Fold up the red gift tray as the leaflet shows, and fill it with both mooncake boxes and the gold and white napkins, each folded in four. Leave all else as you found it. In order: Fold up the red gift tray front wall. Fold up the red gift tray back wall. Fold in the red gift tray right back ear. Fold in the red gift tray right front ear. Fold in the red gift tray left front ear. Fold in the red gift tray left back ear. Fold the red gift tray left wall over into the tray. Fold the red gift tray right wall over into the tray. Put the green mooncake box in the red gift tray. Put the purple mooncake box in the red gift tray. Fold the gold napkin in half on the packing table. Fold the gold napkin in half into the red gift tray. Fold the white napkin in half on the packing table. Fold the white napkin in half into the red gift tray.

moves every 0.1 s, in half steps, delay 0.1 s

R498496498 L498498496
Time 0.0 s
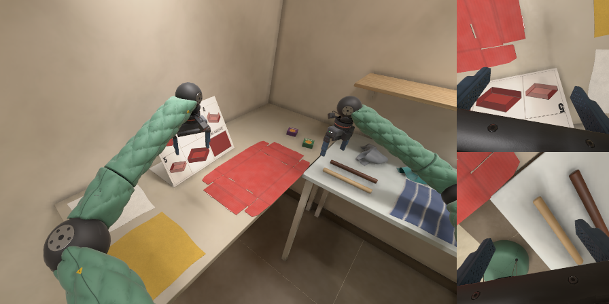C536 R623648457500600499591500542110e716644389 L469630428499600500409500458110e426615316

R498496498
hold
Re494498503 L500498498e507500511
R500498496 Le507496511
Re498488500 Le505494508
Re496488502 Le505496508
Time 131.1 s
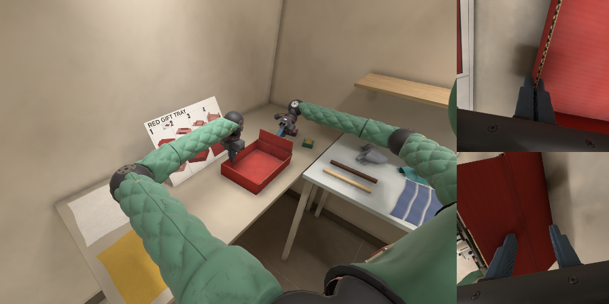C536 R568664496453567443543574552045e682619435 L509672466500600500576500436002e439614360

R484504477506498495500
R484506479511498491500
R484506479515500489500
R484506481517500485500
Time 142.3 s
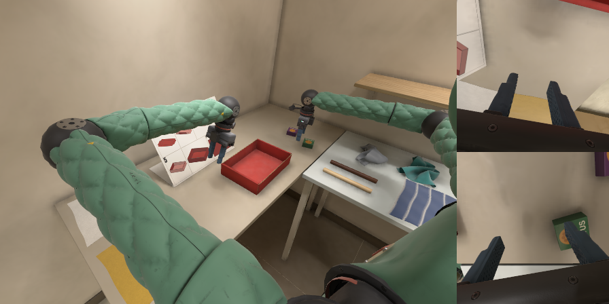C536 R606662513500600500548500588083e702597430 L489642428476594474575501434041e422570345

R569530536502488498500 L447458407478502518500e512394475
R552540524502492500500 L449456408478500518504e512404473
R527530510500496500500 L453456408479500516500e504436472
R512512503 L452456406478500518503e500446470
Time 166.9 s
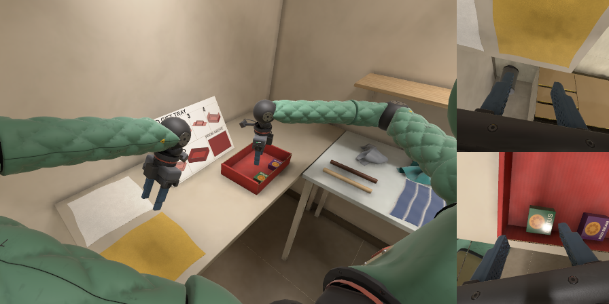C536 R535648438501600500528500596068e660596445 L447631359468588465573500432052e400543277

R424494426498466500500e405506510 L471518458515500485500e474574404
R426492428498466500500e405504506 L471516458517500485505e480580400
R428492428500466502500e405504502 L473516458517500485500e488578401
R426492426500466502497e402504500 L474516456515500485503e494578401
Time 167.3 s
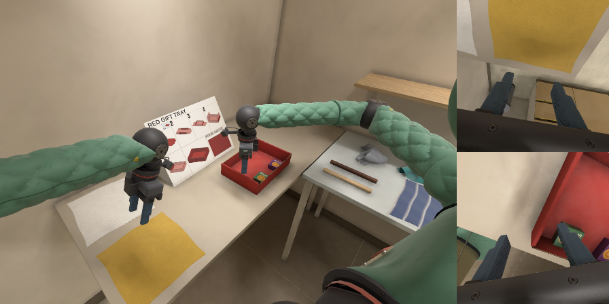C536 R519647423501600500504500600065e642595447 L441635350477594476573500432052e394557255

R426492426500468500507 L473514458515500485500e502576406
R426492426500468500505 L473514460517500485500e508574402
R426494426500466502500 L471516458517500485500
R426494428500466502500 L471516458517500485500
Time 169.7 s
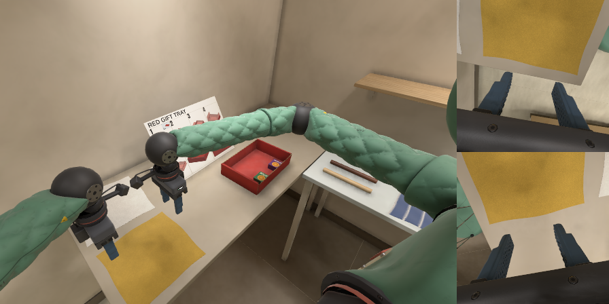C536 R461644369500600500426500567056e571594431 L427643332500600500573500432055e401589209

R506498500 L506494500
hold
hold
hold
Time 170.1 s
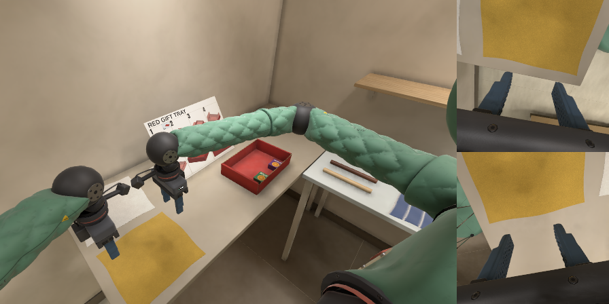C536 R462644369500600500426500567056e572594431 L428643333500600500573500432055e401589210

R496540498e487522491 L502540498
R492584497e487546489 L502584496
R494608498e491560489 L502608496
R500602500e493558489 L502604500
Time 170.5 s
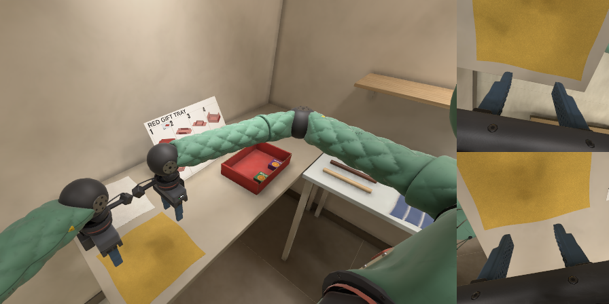C536 R461655369500600500426500567056e571598430 L428654332500600500573500432055e401589210

R502592498 L504592500
R502580498 L504580498
R502562498 L502562498
R502548498 L502548498
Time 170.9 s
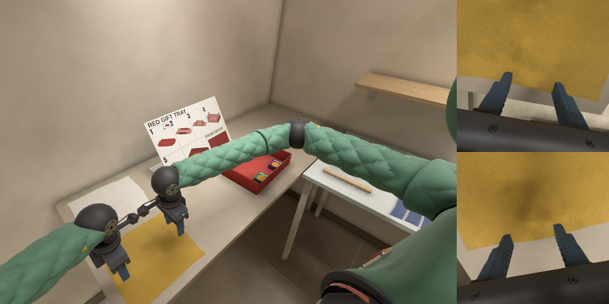C536 R460674369500600500426500567056e571608429 L428674332500600500573500432055e400589213

R502534498 L502532498
R502522498 L502520498e495502518
Re497514494 L502510500e495504514
R502502500
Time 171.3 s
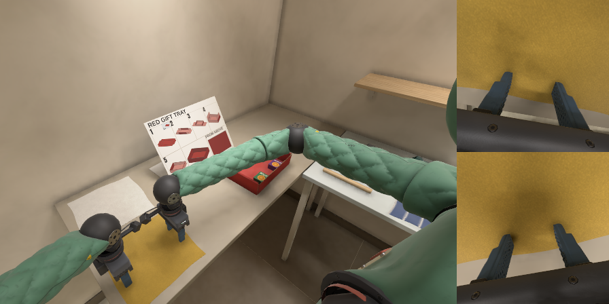C536 R460681369500600500426500567056e571613428 L428681332500600500573500432055e399589215

R502496500
hold
hold
R502496500500500500492 L502498498500500500490
L502498498500500500490
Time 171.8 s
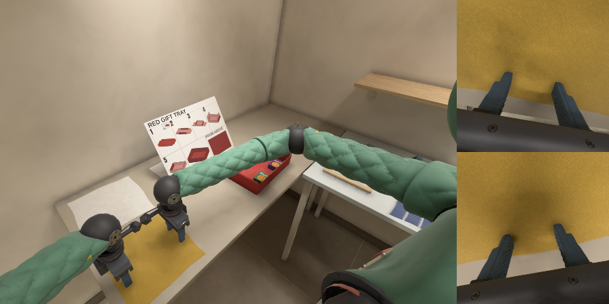C536 R460681369500600500426500567056e571614428 L428681332500600500573500432055e399590215

L502498500500500500490
hold
R502498498 L502498498500500500503
L502498498
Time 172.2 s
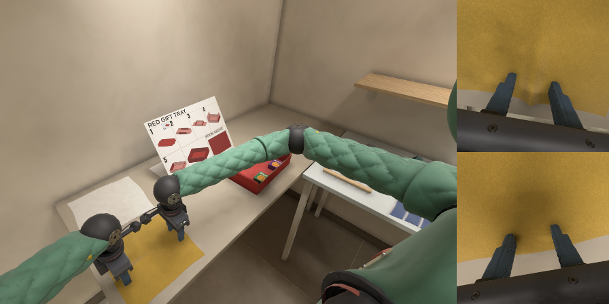C536 R460681369500600500426500567048e571614428 L428681332500600500573500432048e399590215

R502498498500500500492 L502498498500500500490
L502498500500500500490
L502498500500500500490
hold
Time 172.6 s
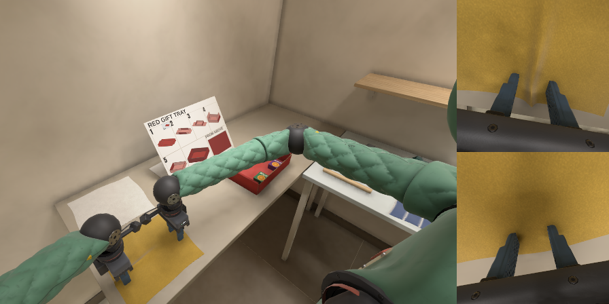C536 R460681369500600500426500567040e571614428 L428681332500600500573500431038e399590215

R502496500500500500490 L502498498500500500493
R502496500500500500490
hold
hold
R504498498500500500494 L502498498500500500490
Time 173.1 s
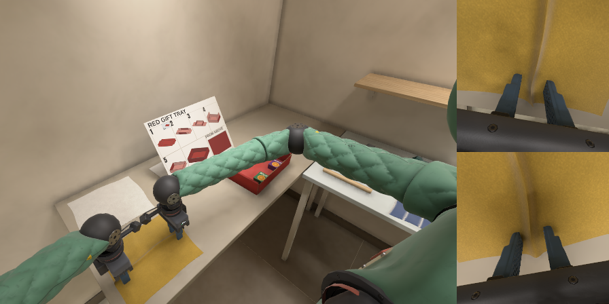C536 R460681369501600500426500567030e571614428 L428681332500600500573500431031e399590215

L502498498500500500490
hold
L504498500500500500503
R502496500500500500490 L502498500500500500494
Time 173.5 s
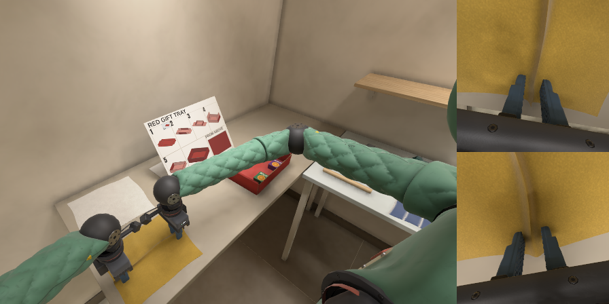C536 R460681369501600500426500567024e571614428 L428681332500600500573500431021e399590215

R502496500500500500490
L502498498
hold
R502498498500500502494 L504498498500500502492
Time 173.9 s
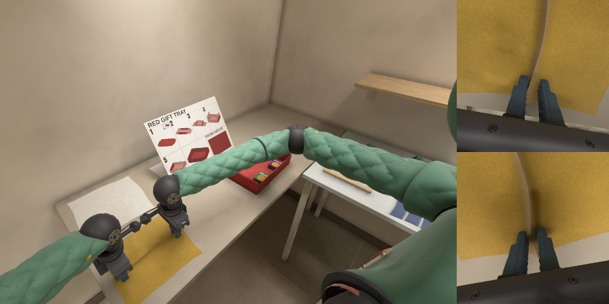C536 R460681369501600500426501567014e571614428 L428681332500600500573500431016e399590215

hold
R502496498500500500503 L502498498500500500504
hold
hold
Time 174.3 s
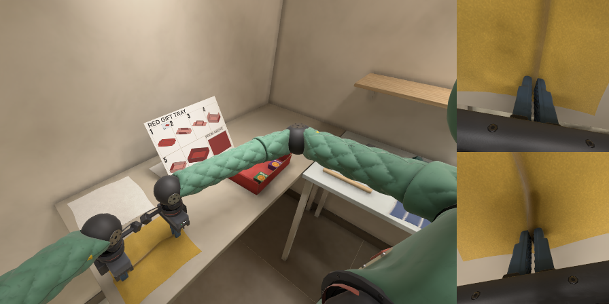C536 R460681369500600500426500567006e572614428 L428681332500600500573500431005e399590215

L502498500500500500497
R502498500500500500492
hold
hold
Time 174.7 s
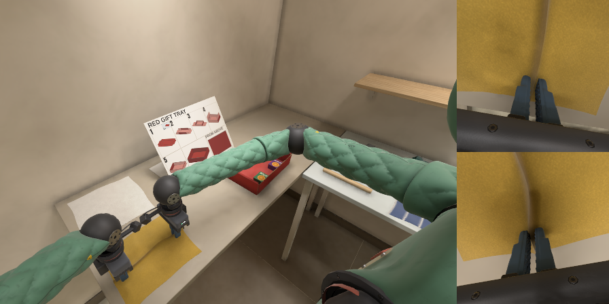C536 R460681369501600500426500567009e571614428 L428681332500600500573500431009e399590215

L502498498500500500495
hold
hold
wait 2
R502488498 L502488498
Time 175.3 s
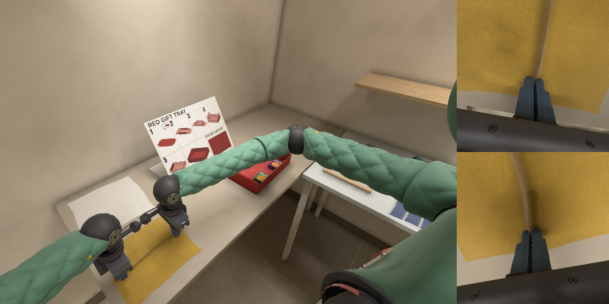C536 R460681369501600500426501567002e571614428 L428681332500600500573500431002e399590215

R502476498e490486497 L502476498
R502458498 L502458498
R504444498 L504446498
R504432500 L504432500
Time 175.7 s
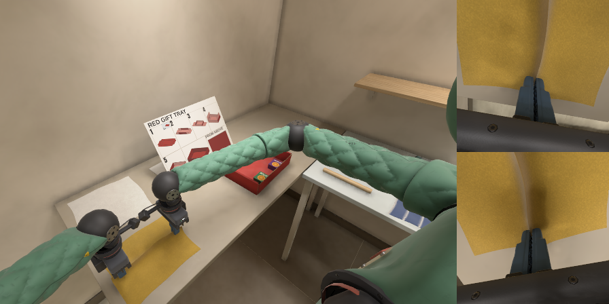C536 R460676369501600500426500567002e571611429 L427675332500600500573500432002e399589214

R504422502 L504422502
R507422509 L507420511
R510422519 L510420521
R519434538 L517434538
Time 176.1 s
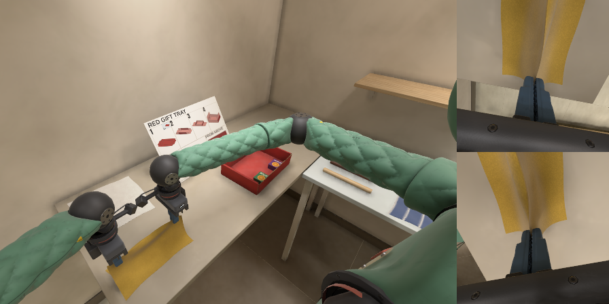C536 R461661371500600500426500567002e572604430 L428660334500600500573500431002e400589212

R524446552e529468518 L522446554
R529466563 L527464564
R530478569 L528480569
R532488573 L530490571
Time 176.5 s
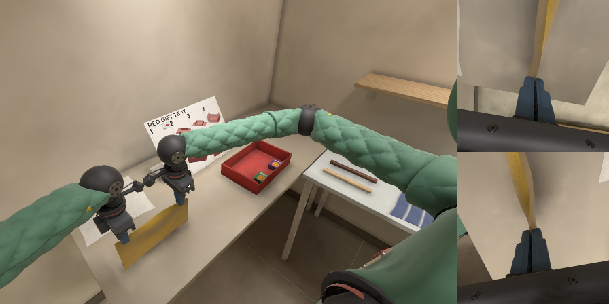C536 R466652382501600500426501567002e579597434 L432651345500600499573500431002e396584224

R532492573 L532492573
R532494571502500500500 L532492571e486472599
R530492571 L532492571e490468599
R532494573 L530492573e494474602
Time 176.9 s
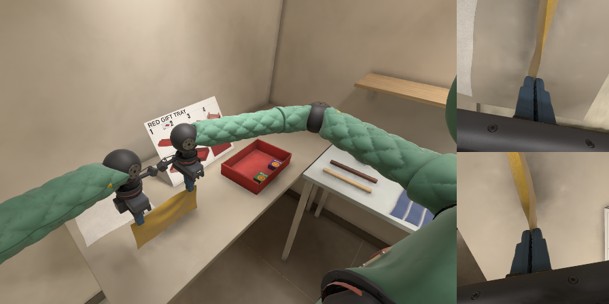C536 R472651397500600500426500567002e589596439 L438650360500600499573499432002e392579242

R534496573 L532492573e496482598
R532494573 L532494573e500482598
R532494573 L532494573
R532492571 L530494573
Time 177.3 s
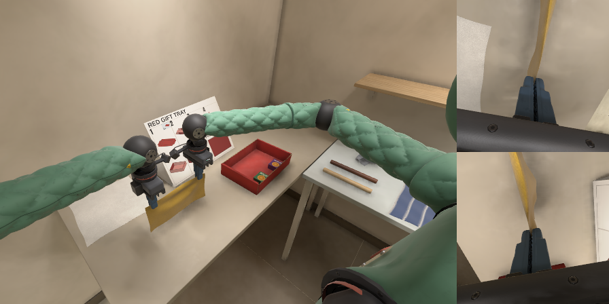C536 R478650412500600500426500567002e599595442 L444649375500600499573499431002e392573261

R532492569 L530494571
R529494563 L529496565
R524496554e518502503 L525496556
R517496538e510496503 L519494540
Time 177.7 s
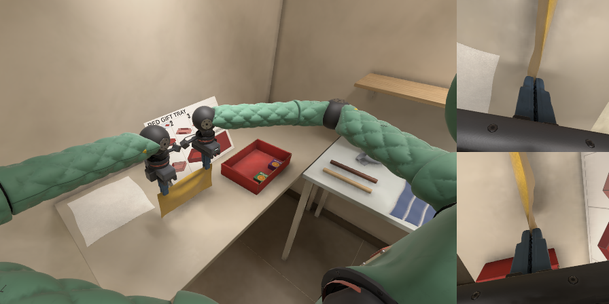C536 R483650426500600500426500567002e608595444 L450649390500600499573499432002e393571278

R512494525e504500500 L514494525e507498539
R507498511 L507498511
R504494504
hold
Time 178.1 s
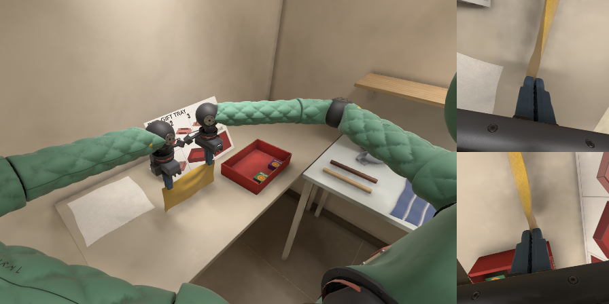C536 R485649431500600500426500567002e611594445 L452649395500600500573500432002e394569285

hold
hold
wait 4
R513506489505500506500 L513506489505500506500
R524518478511500513500 L522518480511500513500
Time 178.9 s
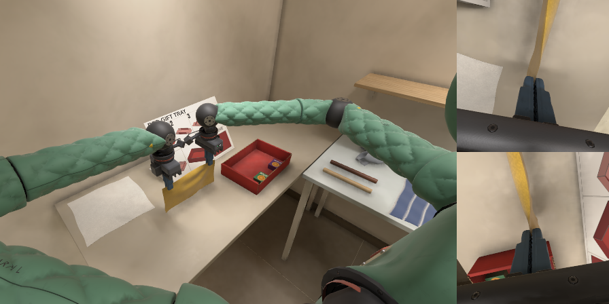C536 R485649431500600501426500567002e611594445 L452649395500600500573500432002e394569285

R530524474515500517500 L528524474515500515500
R530524474513500517500 L528524474515500515500
R528524476513500515500 L528524474515500515500
R526524476513500515500 L528524476515500515500
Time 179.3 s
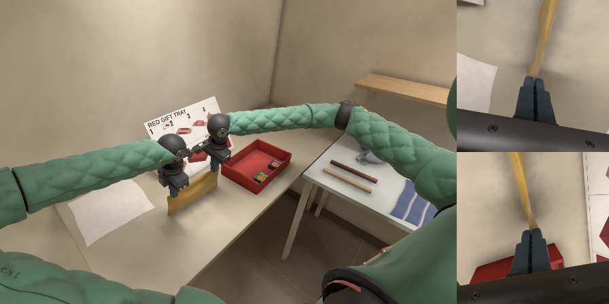C536 R491655426489599510427485567002e620597446 L457654390489599510572515432002e394571283

R528526476515500515500 L526524476515500515500
R530526476515500515500 L526524476513500515500e503508516
R528524476515500515500 L528524474513500515500
R528522476513500515500e526520498 L530522474515500517500
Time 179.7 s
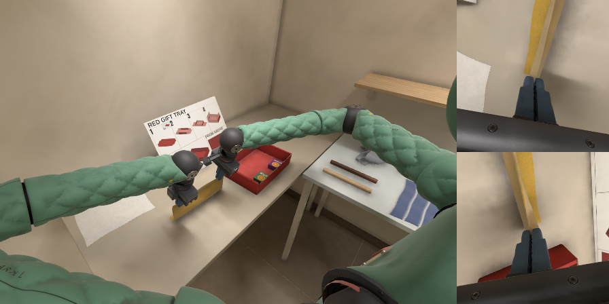C536 R496661421479596520429470564002e628601447 L462660385479596520570529434002e394573283

R528524476513500515500e528522498 L528524474515500517500
R528526476515500515500e530524498 L528526474513500515500
R528528476515500515500 L528526474513500515500
R528526474515500515500 L528524474515498517500
